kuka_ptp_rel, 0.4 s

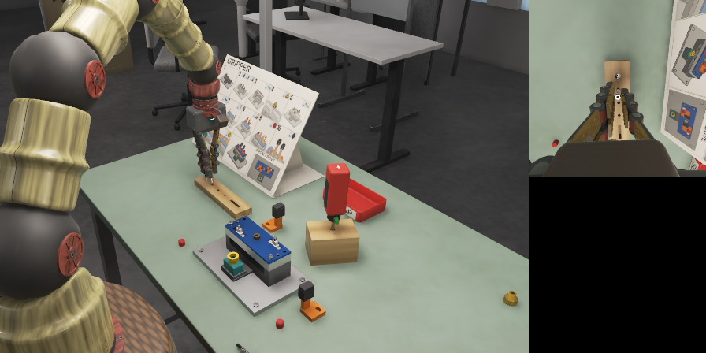R joints -33 36 24 71 0 49 -49, 612 374 72, -1 -1 -100, 99 -14 0, 10. Torso joints 256. Camera -100 -562 735, 60 61 -51, 71 -70 0

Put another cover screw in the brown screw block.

PTP_REL {A1 -0.01, A2 0.47, A3 0.08, A4 -0.26, A5 0.02, A6 -0.25, A7 0.49}
GRIP(7.5)
